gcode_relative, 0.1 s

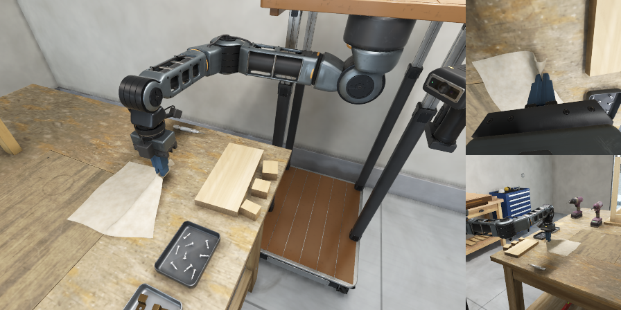R 709 -431 69, -1 0 -100, -6 100 0, 2. Camera 1078 -53 538, -69 -31 -65, -41 91 -1

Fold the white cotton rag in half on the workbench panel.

G91 G1 X-0.4 Y-16.8 Z4.4 A0.1 B0.0 C-0.4 S0.0
